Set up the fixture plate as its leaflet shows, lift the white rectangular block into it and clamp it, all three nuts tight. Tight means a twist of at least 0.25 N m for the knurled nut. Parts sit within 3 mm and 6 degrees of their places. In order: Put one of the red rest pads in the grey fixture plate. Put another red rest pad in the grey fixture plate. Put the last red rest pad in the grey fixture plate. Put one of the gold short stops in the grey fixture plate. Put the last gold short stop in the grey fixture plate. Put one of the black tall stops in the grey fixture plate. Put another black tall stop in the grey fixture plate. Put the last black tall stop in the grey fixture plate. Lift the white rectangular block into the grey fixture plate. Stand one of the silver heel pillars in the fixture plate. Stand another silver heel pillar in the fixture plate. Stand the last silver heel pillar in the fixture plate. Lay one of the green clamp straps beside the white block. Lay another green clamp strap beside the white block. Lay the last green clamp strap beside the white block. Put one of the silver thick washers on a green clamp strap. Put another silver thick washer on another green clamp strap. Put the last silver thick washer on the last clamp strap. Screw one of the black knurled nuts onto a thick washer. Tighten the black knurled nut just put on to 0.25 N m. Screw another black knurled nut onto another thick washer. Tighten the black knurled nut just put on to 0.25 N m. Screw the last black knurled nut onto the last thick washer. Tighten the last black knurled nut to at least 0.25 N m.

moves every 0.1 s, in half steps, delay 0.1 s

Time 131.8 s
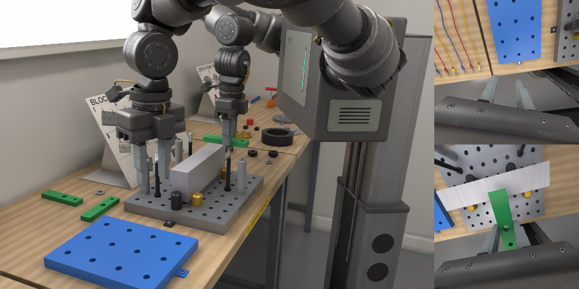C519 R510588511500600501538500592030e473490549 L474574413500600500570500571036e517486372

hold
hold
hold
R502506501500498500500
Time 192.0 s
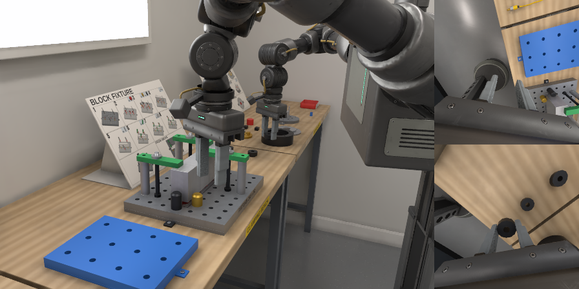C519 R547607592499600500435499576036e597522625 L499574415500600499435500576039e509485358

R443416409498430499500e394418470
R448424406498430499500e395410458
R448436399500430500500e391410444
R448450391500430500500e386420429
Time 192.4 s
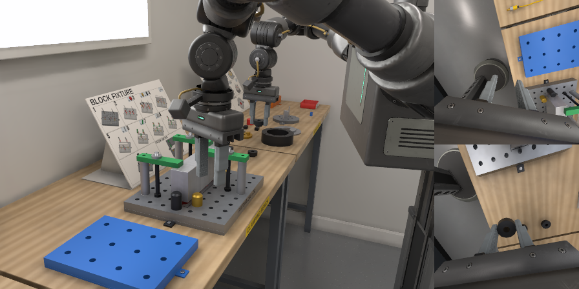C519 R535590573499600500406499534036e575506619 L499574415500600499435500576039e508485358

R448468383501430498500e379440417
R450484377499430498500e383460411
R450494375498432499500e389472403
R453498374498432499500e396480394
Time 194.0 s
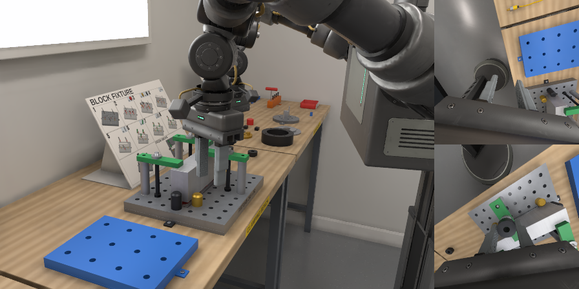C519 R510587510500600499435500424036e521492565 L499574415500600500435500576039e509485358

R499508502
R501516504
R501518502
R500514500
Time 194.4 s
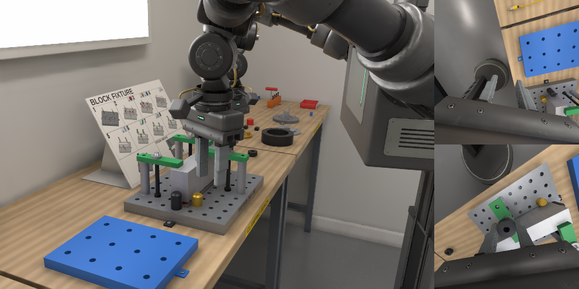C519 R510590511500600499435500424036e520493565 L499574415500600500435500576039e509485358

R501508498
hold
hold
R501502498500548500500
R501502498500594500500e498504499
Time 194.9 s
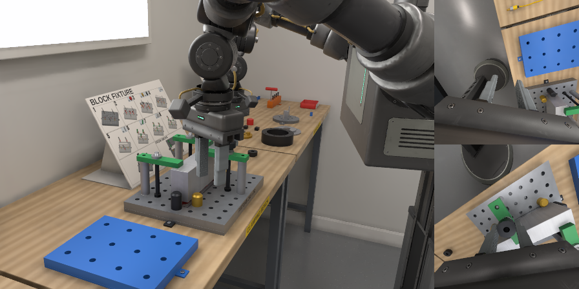C519 R510591511500600499435500424035e520494565 L499574415500600500435500576039e509485358

R501502498500614500500
R501502498500614500500
R501502498500616500500
R501502498500616500500e498506499
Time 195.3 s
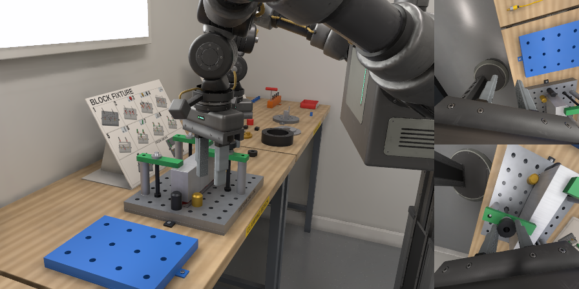C519 R510591511500600500401500490035e520496566 L499574415500600500435500576039e508485358

R500502500500616500500
R500502500500616500500
R500502500500616500500e498506499
R500502500500616500500
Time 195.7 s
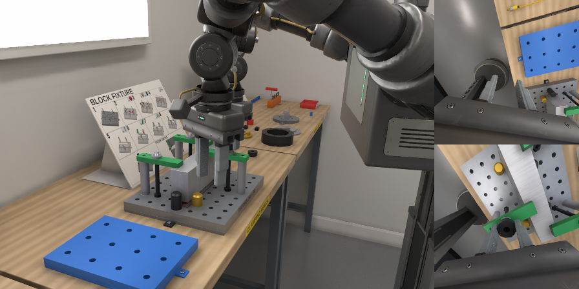C519 R510591511500600500427500568035e519497566 L499574415500600500435500576039e509485358

R500502500500616500500
R500502500500616500500e499506498
R500502500500616500500e503482490
R500502500500616500500
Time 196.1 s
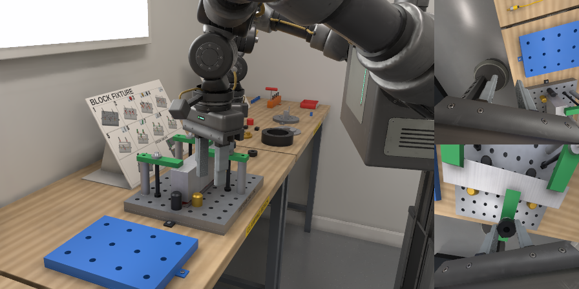C519 R510591511500600500504500600035e519498566 L499574415500600500435500576039e509485358

R500502500500616500500e500498494
R500502500500614500500
R500502500500614500500
R500502500500614500500
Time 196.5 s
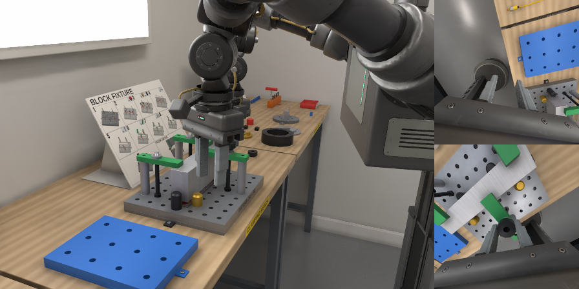C519 R510591511500600500579500561035e519497566 L499574415500600500435500576039e509485358

R500502500500614500500e498508499
R500502500500614500500
R500502500500616500500e501496498
R500502500500616500500e503484490
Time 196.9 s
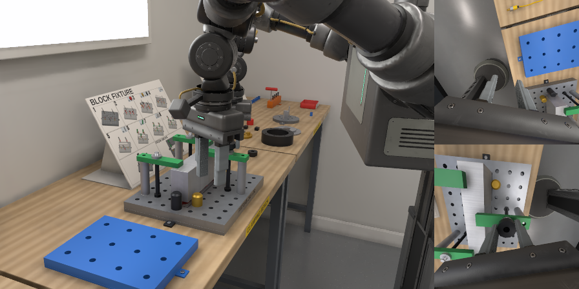C519 R510591511500600500598500482035e519499566 L499574415500600500435500576039e509485358

R500502500500614500500
R500502500500608500500
R500502500500568500500
Re500498500
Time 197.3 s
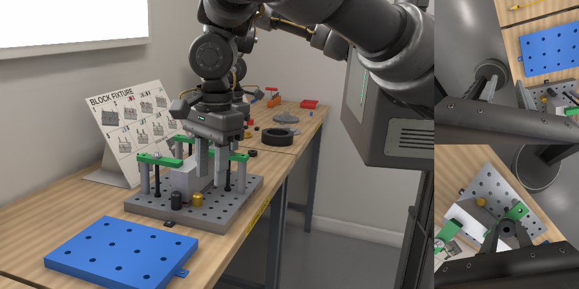C519 R510591511501600500552500415035e519498566 L499574415500600500435500576039e509485358

hold
hold
R500502500500500500515
R500502500500500500514
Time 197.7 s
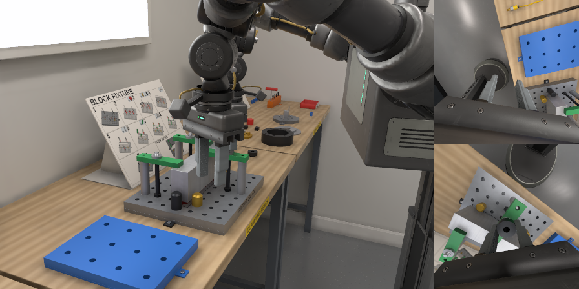C519 R510591511501600500542500409035e519497566 L499574415500600500435500576039e509485358

hold
hold
R500500500500492500500
R500500500500450500500
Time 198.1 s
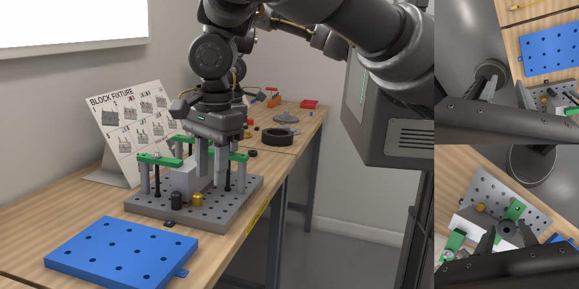C519 R510592511501600500542500409049e519497566 L499574415500600500435500576039e509485358

R502500501500408500500
R500498500500386500500e502488494
R500498500500382500500
R500498500500382500500
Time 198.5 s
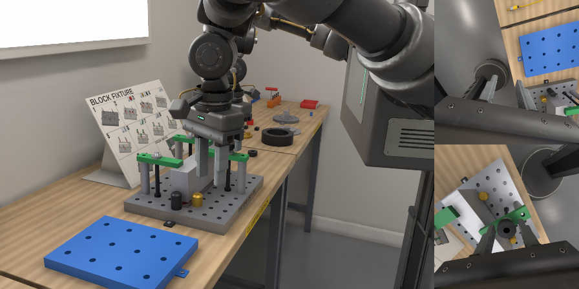C519 R510592511501600500584499446049e519496565 L499574415500600500435500576039e509485358

R502500501500382500500e502490494
R500500500500382500500
R500500500500382500500
R500500500500384500500e502490494
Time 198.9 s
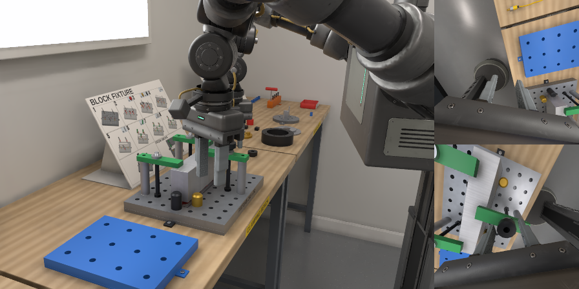C519 R510592511501600500595499531049e520494564 L499574415500600500435500576039e509485358

R500500500500382500500
R500498500500382500500
R500498500500384500500
R500500500500384500500e503488497
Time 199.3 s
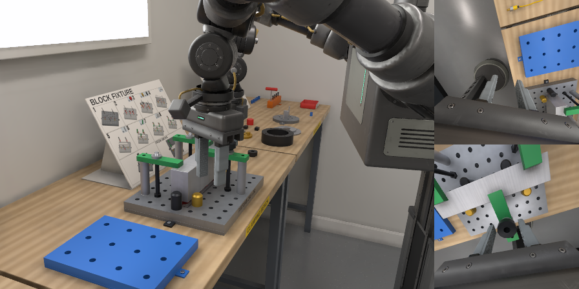C519 R510591511500600501538499593049e520493563 L499574415500600500435500576039e509485358

R500500500500384500500
R500500500500384500500
R500500500500384500500e502490499
R500500500500384500500
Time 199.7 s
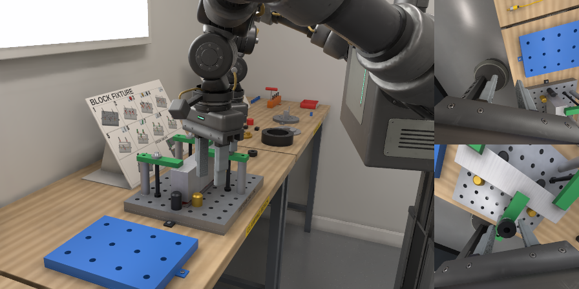C519 R510591511500600500454499589049e520491563 L499574415500600500435500576039e509485358

R500498500500382500500
R502498501500384500500e502492501
R502500501500384500500
R500500500500384500500e503490497
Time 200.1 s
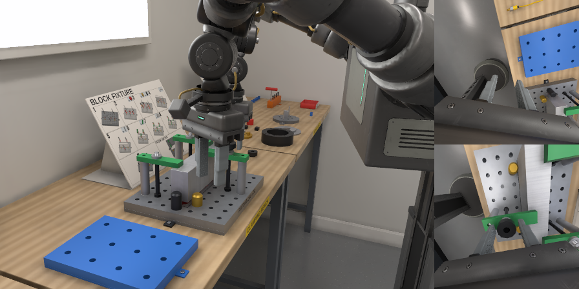C519 R510591511499600500402499521049e521489562 L499574415500600500435500576039e509485358

R500500500500384500500
R500498500501384498500
R500500500501390498476e501492496
R500500500500432500500
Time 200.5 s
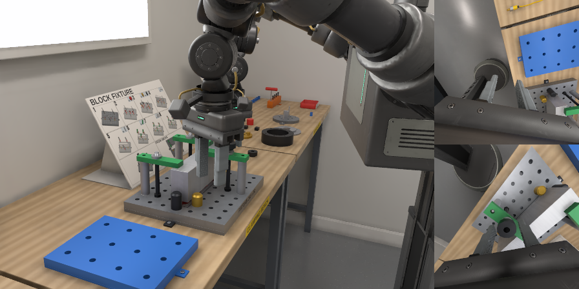C519 R510591511500600500421500439049e521488561 L499574415500600500435500576039e509485358

R500500500500476500500
hold
R500500500500508500500
R500500500500550500500
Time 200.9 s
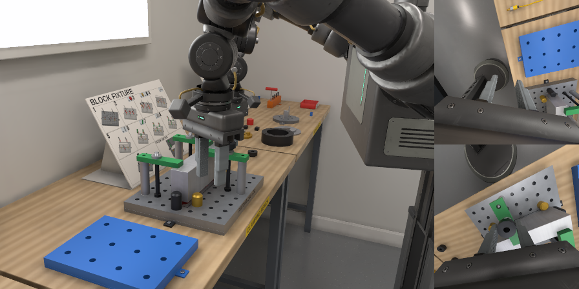C519 R510591511500600500443500418037e521487561 L499574415500600500435500576039e509485358

R500500500500594500500
R500500500500614500500e499506504
R500500500500616500500
R500500500499616502500
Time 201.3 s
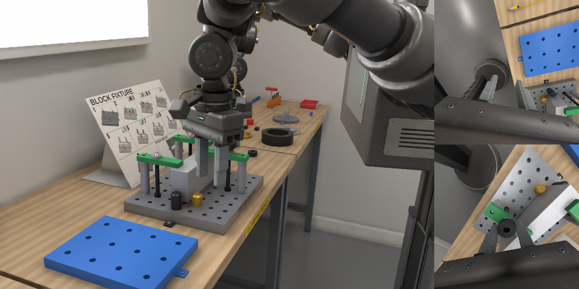C519 R510591511500600500408500462037e521488562 L499574415500600500435500576039e509485358

R500500500499618502500e499506504
R500500500499618502500
R500500500499618502500
R500500500499616502500e499504504
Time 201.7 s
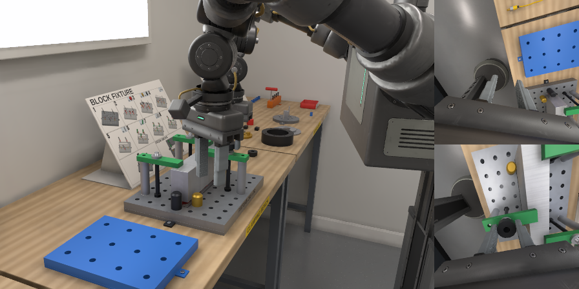C519 R510591511500600500411500546037e521490562 L499574415500600500435500576039e509485358

R500500500499618502500
R500500500500618500500
R500500500500616500500e498506499
R500500500500618500500
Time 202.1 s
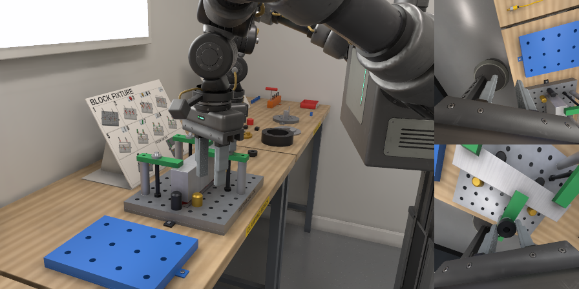C519 R510592511500600500478500598037e520492563 L499574415500600500435500576039e509485358

R500500500500616500500
R500500500500616500500e498506501
R500500500500618500500
R500500500500616500500
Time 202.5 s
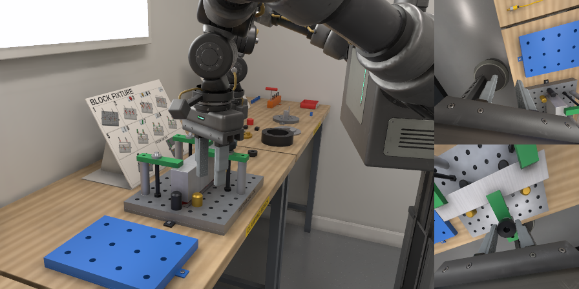C519 R510592511500600500561500579037e520493564 L499574415500600500435500576039e509485358

R500500500500616500500e499508502
R500500500500616500500
R500500500500618500500
R500500500500618500500e499506504
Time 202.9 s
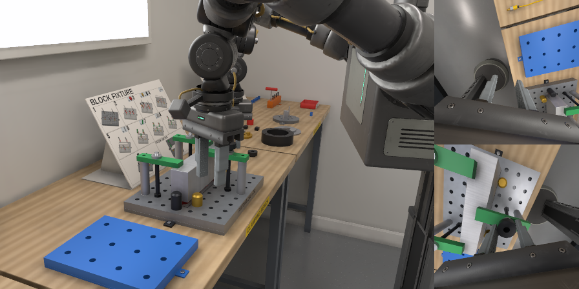C519 R510592511500600500600500505037e520495565 L499574415500600500435500576039e509485358

R500500500500618500500
R500500500500618500500
R500500500500608500500
R500500500500568500500e500500500
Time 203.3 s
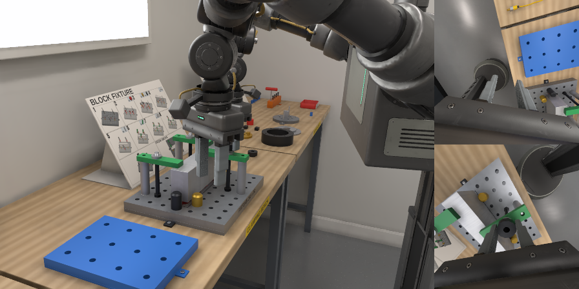C519 R510592511501600500567500426037e519497566 L499574415500600500435500576039e509485358

R500500500500524500500
hold
hold
R500500500500500500514
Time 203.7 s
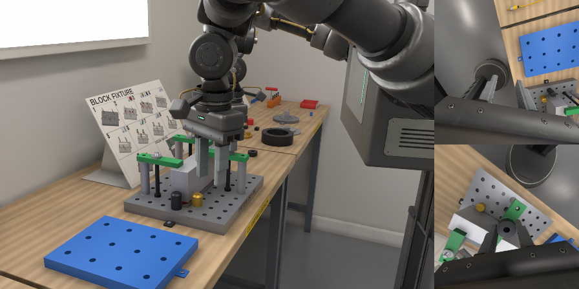C519 R510592511501600500542500409037e519497566 L499574415500600500435500576039e509485358

R500500500500500500512
hold
hold
R500500500500492500500
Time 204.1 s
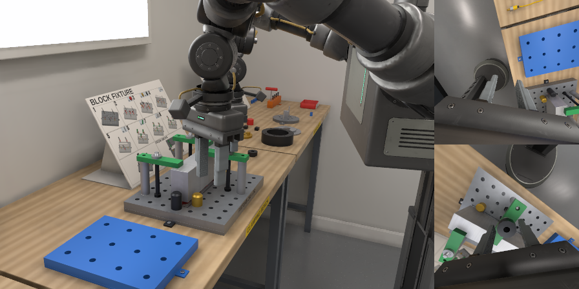C519 R510592511501600500542500409049e519497566 L499574415500600500435500576039e509485358

R500500500500452500500
R500500500500408500500
R500498500500386500500e502490494
R500498500500382500500
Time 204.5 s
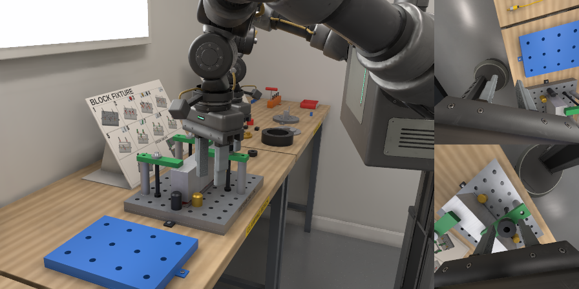C519 R510592511501600500578499437049e519497566 L499574415500600500435500576039e509485358

R502500501500382500500
R502500501500384500500e502490494
R500500500500382500500
R500500500500384500500
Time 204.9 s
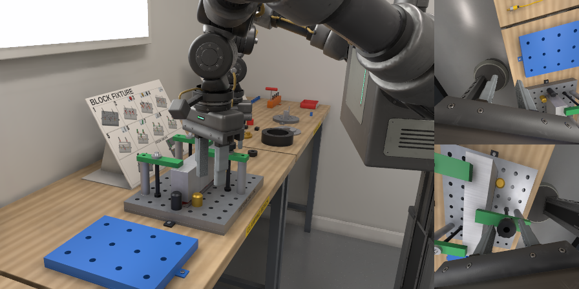C519 R510592511500600500598499520049e519495565 L499574415500600500435500576039e509485358

R500500500500384500500e502490494
R500500500500384500500
R500498500500384500500
R500500500500382500500e502490494
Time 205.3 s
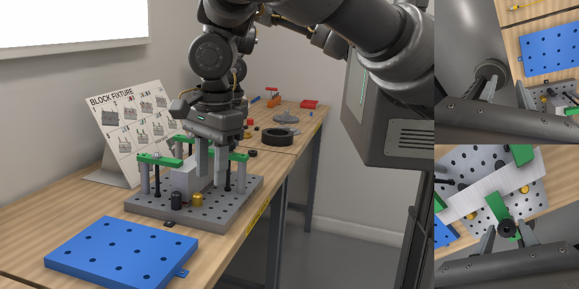C519 R510592511500600501549499587049e520493563 L499574415500600500435500576039e509485358

R500500500500382500500
R500500500500382500500
R500498500500382500500
R500500500500384500500e502490499
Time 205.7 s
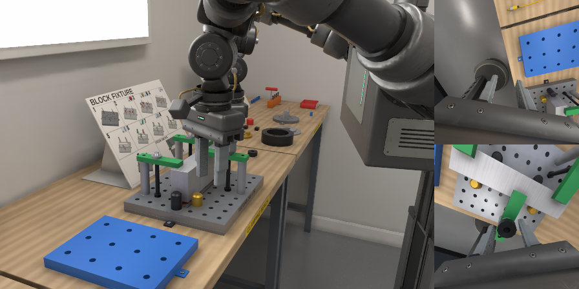C519 R510592511500600501464499593049e520492563 L499574415500600500435500576039e509485358

R500500500500384500500
R500500500500384500500
R502500501500382500500e504488501
R500500500500384500500
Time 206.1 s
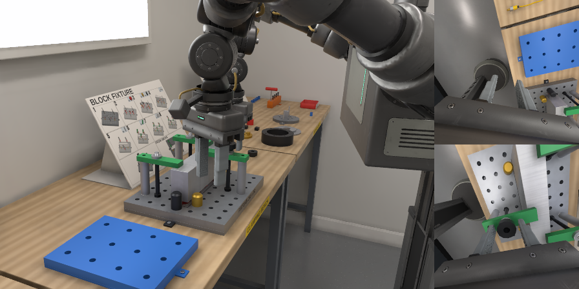C519 R510592511499600500405499532049e520490562 L499574415500600500435500576039e509485358

R500498500500384500500
R500498500501382498500e502492499
R500500500501384498500
R500500500500392500476
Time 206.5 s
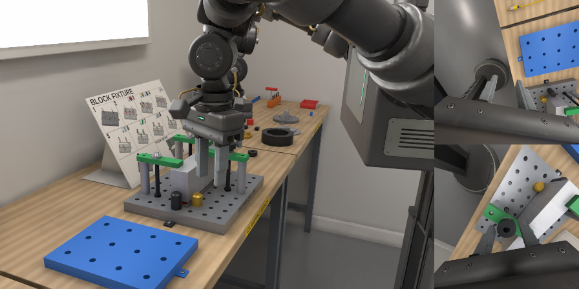C519 R510592511500600500414500448049e521488562 L499574415500600500435500576039e509485358

R502500501500430500500e502490499
hold
hold
R500500500500508500500
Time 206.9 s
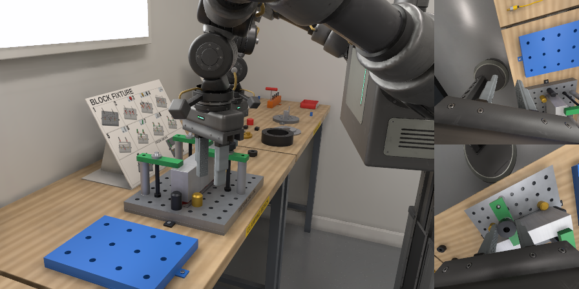C519 R510592511500600500443500418037e521487561 L499574415500600500435500576039e509485358

R500500500500548500500
R500500500500592500500
R500500500500612500500
R500500500500618500500e499506504
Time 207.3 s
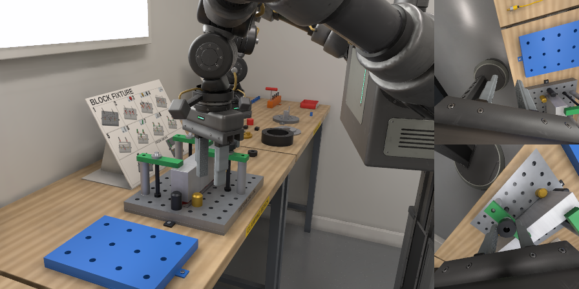C519 R510592511500600500413500452037e521488561 L499574415500600500435500576039e509485358

R500500500500618500500
R500500500500618500500
R500500500499618502500e498506506
R500500500499618502500
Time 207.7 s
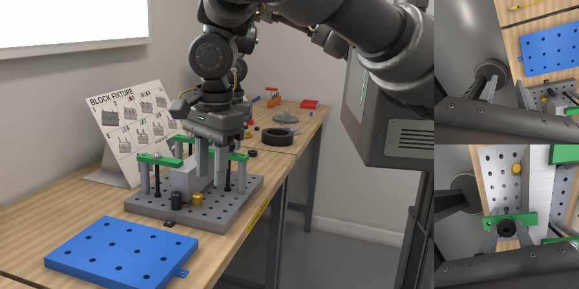C519 R510592511500600500407500536037e521490562 L499574415500600500435500576039e509485358

R500500500500618500500e498504499
R500500500500616500500
R500500500499616502500
R500500500500618500500e498508499
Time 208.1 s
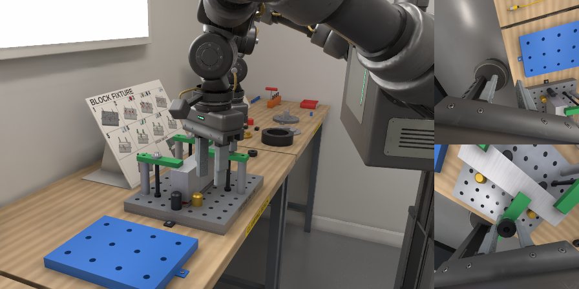C519 R510592511500600500468500595037e520491563 L499574415500600500435500576039e509485358

R500500500500616500500
R500500500500618500500
R500500500500616500500e498506499
R500500500500618500500
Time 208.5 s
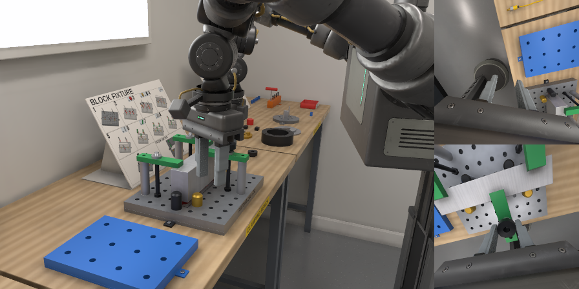C519 R510592511500600500552500585037e520493564 L499574415500600500435500576039e509485358

R500500500500616500500
R500500500500618500500
R500500500500618500500e500502500
R500500500500618500500
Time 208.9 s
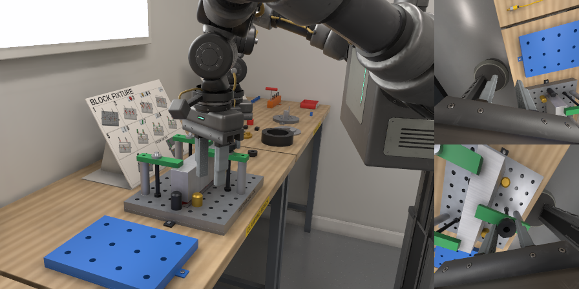C519 R510592511500600500599500515037e519495565 L499574415500600500435500576039e509485358

R500500500500616500500
R500500500500618500500
R500500500500618500500e499506502
R500500500500608500500
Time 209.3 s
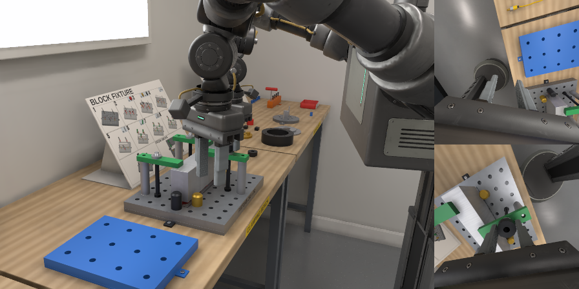C519 R510592511501600500575500434037e519497565 L499574415500600500435500576039e509485358

R500500500500568500500
R500500500500526500500
hold
hold
